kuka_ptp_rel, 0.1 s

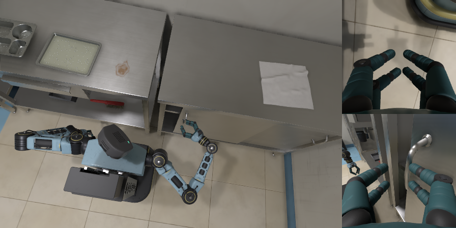R joints 117 138 -102 123 -28 74 -160, 308 -362 637, 56 81 -16, 82 -57 -1, 34, tips 19 -26 131, 19 25 131, -19 26 131, -19 -26 131. L joints 51 103 -113 128 64 -27 41, 200 340 241, 9 -26 -96, -98 -18 -4, 13, tips 18 15 131, 19 -14 131, -19 -3 128, -19 15 131. Torso joints 197. Camera -83 -220 1822, 36 -3 -93, 16 -98 9

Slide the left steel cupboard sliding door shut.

R: PTP_REL {A1 0.12, A2 -0.78, A3 -1.09, A4 1.86, A5 0.16, A6 -0.84, A7 -0.02}
R: GRIP(17.2)
L: GRIP(12.7)
